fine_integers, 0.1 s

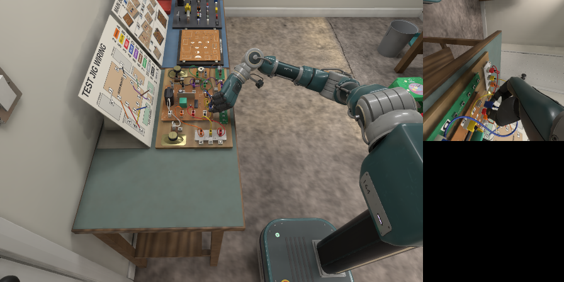R 459 -424 849, 79 0 -61, 0 100 0, 4, tips 15 33 124, 16 58 125, 6 45 63, -10 42 56, -22 42 51. Base. Camera 484 217 1550, -3 -57 -82, -100 2 1
45921,-42352,84937,-9,22247,-22,421,1459,3270,12410,1573,5834,12541,638,4547,6289,-972,4198,5600,-2174,4167,5081,0,0,0

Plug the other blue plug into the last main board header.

46389,-42282,84662,-6,22241,-20,0,1604,4633,12005,1774,4511,12077,633,4549,6279,-982,4217,5584,-2140,4169,5071,1,-16,0
